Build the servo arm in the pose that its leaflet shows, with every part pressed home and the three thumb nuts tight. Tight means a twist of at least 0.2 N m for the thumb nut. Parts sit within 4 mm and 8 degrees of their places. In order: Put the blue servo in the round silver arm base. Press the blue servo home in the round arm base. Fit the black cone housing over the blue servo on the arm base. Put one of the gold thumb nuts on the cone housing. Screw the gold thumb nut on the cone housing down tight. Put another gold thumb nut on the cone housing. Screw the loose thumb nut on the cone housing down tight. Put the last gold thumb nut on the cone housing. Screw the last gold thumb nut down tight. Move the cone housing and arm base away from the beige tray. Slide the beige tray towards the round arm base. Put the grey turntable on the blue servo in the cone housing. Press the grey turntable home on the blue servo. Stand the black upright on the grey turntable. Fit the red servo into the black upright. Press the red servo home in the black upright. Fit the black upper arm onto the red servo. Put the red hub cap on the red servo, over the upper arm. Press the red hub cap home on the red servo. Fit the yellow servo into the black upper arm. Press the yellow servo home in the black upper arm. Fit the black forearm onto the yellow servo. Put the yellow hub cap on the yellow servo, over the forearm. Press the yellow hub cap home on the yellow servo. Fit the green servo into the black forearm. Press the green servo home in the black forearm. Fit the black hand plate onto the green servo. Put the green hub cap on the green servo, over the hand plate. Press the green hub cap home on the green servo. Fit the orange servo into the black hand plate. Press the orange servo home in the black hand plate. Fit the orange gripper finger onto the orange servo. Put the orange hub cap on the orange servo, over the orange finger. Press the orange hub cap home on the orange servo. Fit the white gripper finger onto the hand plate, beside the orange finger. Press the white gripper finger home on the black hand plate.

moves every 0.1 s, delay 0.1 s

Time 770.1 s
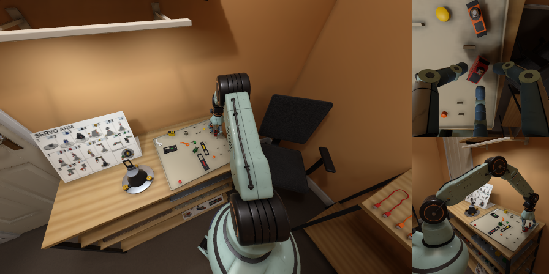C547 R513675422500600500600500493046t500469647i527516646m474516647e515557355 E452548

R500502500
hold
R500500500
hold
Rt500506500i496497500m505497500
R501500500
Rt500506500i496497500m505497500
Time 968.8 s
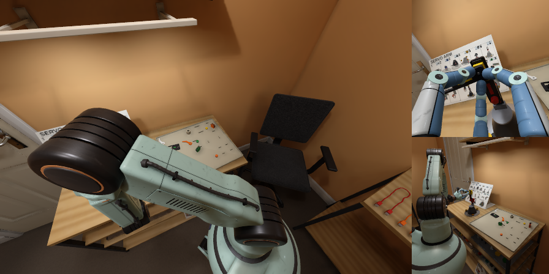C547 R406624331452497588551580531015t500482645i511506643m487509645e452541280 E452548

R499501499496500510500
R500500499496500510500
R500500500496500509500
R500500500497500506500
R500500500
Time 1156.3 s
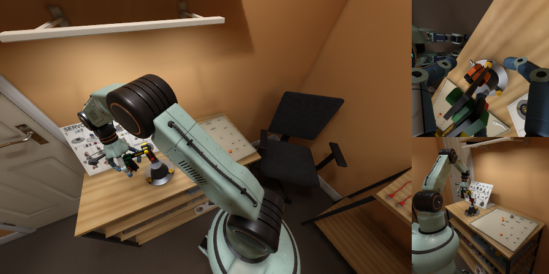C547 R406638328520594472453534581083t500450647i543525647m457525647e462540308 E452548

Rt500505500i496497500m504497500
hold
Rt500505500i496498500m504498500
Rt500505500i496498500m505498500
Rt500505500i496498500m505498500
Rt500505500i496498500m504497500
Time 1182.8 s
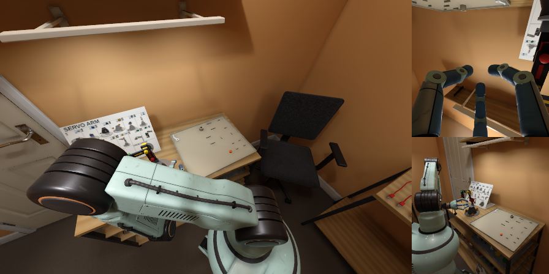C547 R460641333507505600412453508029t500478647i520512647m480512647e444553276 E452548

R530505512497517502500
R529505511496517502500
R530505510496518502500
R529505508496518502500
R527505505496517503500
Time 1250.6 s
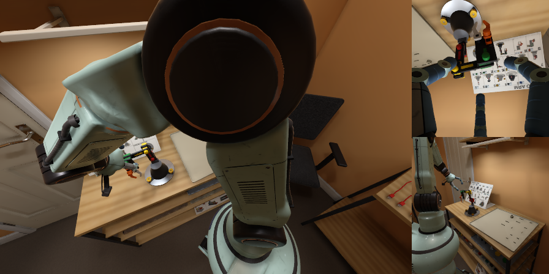C547 R415609320486585550408470526086t500449647i544525647m456526647e497510280 E452548

R493494513486510498500
R492502513486510498500
R492509514486511497500
R492514515487511497500
R492517516487511496500
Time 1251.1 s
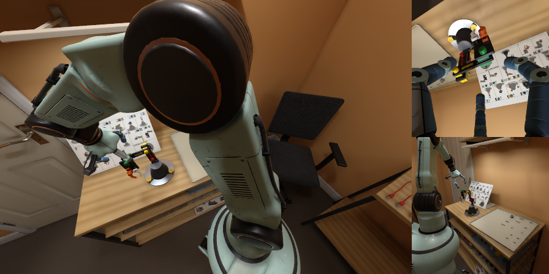C547 R411607326497596527415483550086t500449647i544525647m456526647e490513286 E452548

R493517515487511496500
R493518514488511495500
R493518513488511495500
R495519510488511495500
R498520507488512494500
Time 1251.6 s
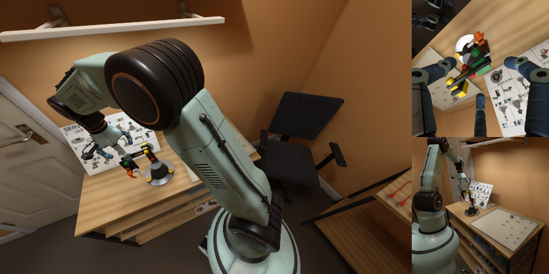C547 R407616334509600502428505569086t500449647i544525647m456526647e475524298 E452548

R501520502488511493500
R503522498489511493500
R504522496491510494500
R504520495493507495500
R503515496495504497500
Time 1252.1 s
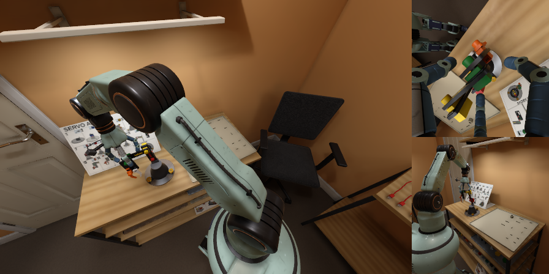C547 R408628334519596479445528579086t500449647i544525647m456526647e466535307 E452548

R502510497497502499500
R501505498
R501502500
hold
R500500500
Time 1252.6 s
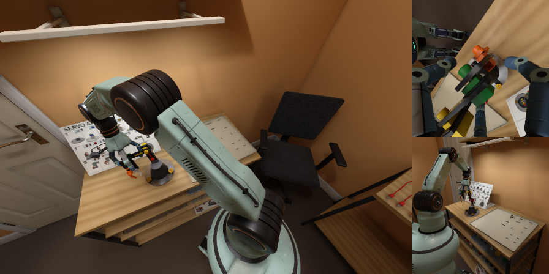C547 R409632332520594473449534579086t500449647i544525647m456526647e465538309 E452548

hold
R500502499
R500506498499501499500
R501510496
R502514495499500499500
R503514495
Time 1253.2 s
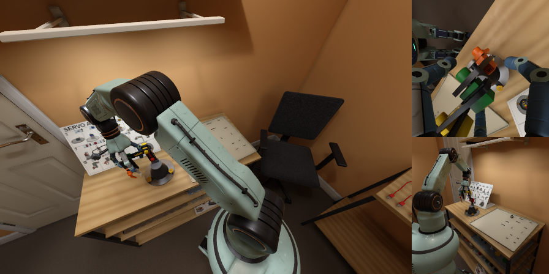C547 R409635331521594472450535579086t500449647i544525647m456526647e464539309 E452548

R503512496
R502508498
hold
hold
hold
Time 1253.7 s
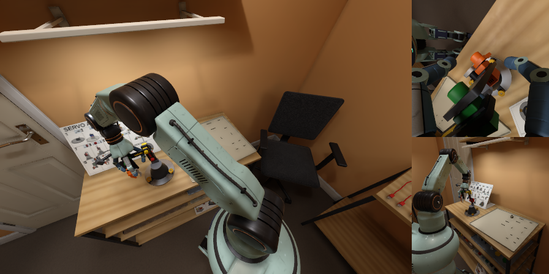C547 R410640329522593471450536579086t500449647i544525647m456526647e463540309 E452548

Rt500505500i496498500m504498500
hold
Rt500505500i496498500m504498500
Rt500505500i496498500m504497500
Rt500505500i496497500m504497500
Rt500505500i496497500m504497500
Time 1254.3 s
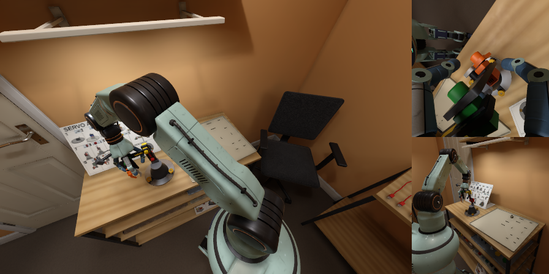C547 R410640329522593471450536579073t500456647i539523647m461523647e463540309 E452548

Rt500505500i496497500m505497500
Rt500505500i495498500m505498500
Rt500506500i495498500m505497500
Rt500506500i495498500m505497500
Rt500506500i495497500m505497500
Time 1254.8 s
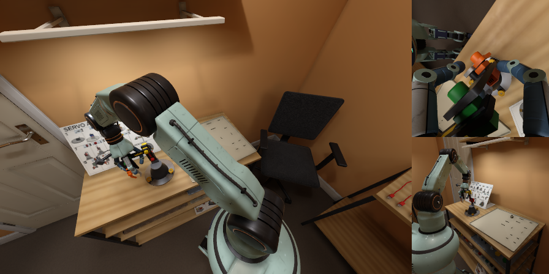C547 R410640329522593471450536579057t500465647i533519647m468519647e463540309 E452548

Rt500506500i499499500m505497500
Rt500506500m505497500
Rt500501500m505497500
Rm505497499
Rt500499499m505497499
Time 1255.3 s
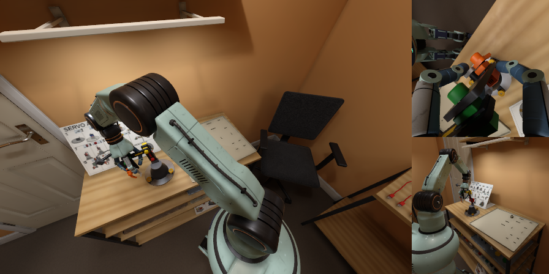C547 R410640329522593471450536579047t500470647i532519647m475514647e463540309 E452548

Rm505497500
hold
Rm504498500
Rm505497500
hold
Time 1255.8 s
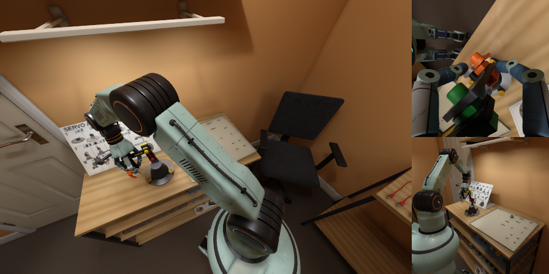C547 R410640329522593471450536579043t500469647i532518647m481511647e463540309 E452548

Rm504497500
Rt500506499i491495498m507496497
Rt500518493i476487490m520488487
Rt500528487i464480481m532482475
Rt500530485i462479477m536480470
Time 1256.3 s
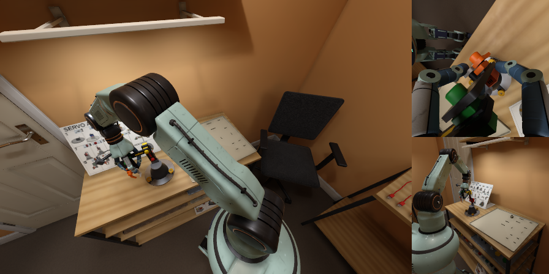C547 R410640329522593472450536579038t500471646i530517646m484509647e463540309 E452548

hold
Rt500528486m536480469
hold
Rt500527486
hold
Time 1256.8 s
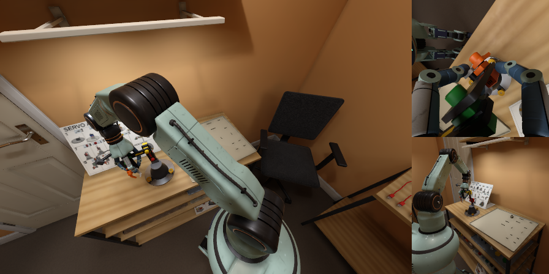C547 R410640329522593472450535579037t500473645i529517646m483509647e463540309 E452548

Rt500515495i479489492m521489488
Rt500500501i499500500m500499500
Rt500498500i502501500m498501500
Rt500496500i504502500m496502500
Rt500490500i509505500m486508500
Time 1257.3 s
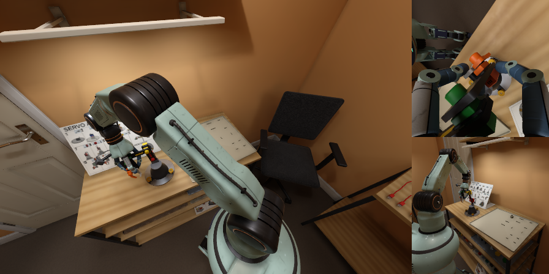C547 R410640329522593472450536579041t500470646i531518647m482510647e463540309 E452548

Rt500478500i518510500m471517499
Rt500484500i512507500m477513499
Rt500491500i504502500m487508499
hold
hold
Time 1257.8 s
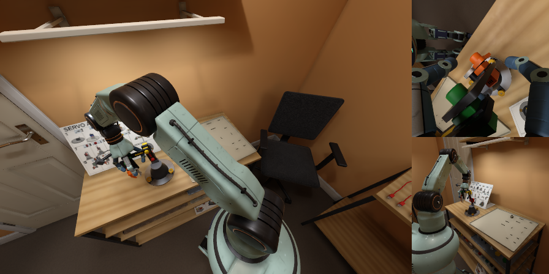C547 R410640329522593471450536579084t500450646i544525647m456525647e463540309 E452548

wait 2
R500497500
R499493502
R496483505
R493472508500500499500
R491463511
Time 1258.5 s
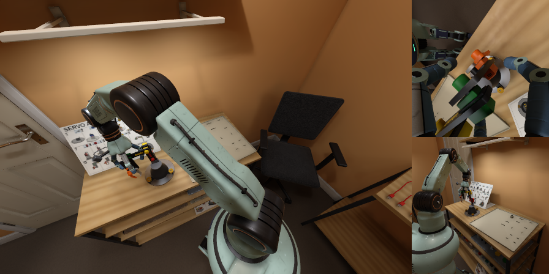C547 R409635331522593471450536579084t500450646i543525647m456525647e464539309 E452548

R491460512
R492464511
R494475508
R497487504
hold
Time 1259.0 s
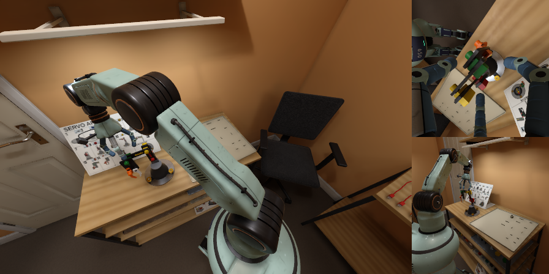C547 R405617336522593472451536579084t500450646i543525647m456525647e464540310 E452548

R500500500
hold
Rt500494500i505503499m495503500
R501497497t500487500i511507499m489506500
R503493493i510506500m490506500
R505487487
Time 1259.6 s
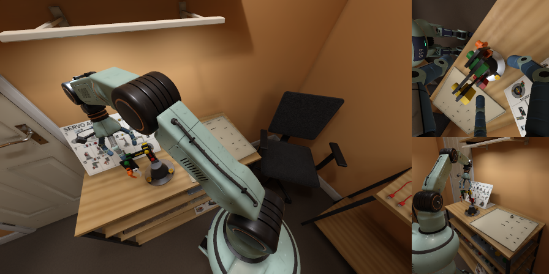C547 R405616335522593471451536579101t500441647i550529646m449529647e464540310 E452548

R507482481
R510477475
R512476471
R513480468
R513486467
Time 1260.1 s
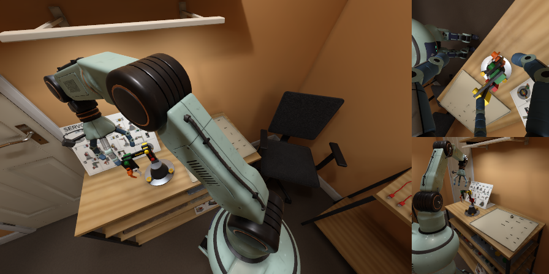C547 R410605323522593472450536579109t500437646i554531647m446531647e471529302 E452548

R512492468
R510497473
R507499481
R505500488
R503501495
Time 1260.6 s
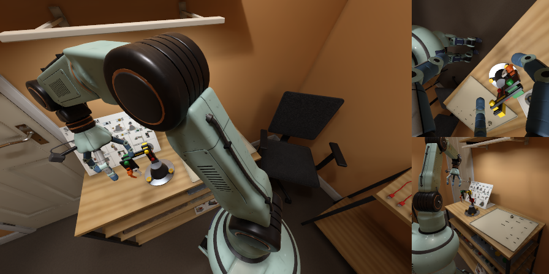C547 R416602309522593472451536579109t500437646i554531647m446531647e479521294 E452548

hold
hold
hold
hold
hold
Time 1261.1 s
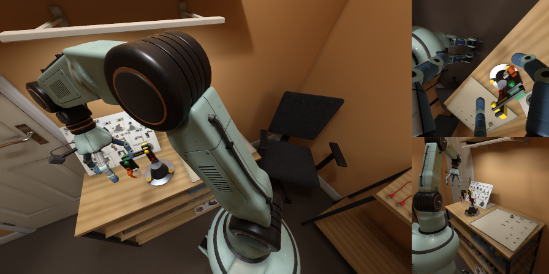C547 R416602308522593472451536579109t500437646i554531647m446531647e479520294 E452548

hold
hold
hold
hold
hold
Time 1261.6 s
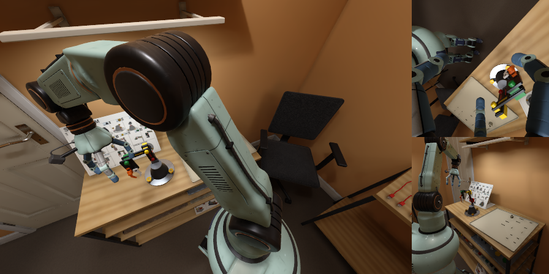C547 R416602308522593472451536579109t500437646i554531647m446531647e479520294 E452548

done
